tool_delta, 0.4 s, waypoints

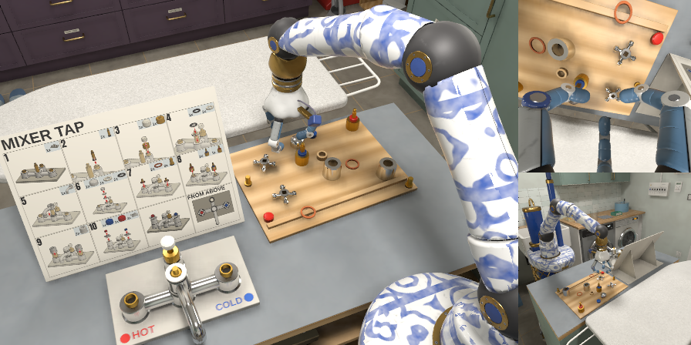R 40 734 779, 0 100 -1, -100 0 -9, 46, tips 0 -31 132, 27 16 133, -27 16 133. Base. Camera 853, -2 73 68, 100 3 0

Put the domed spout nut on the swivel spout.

R405457548501499507501t500500500i500500500m500501500
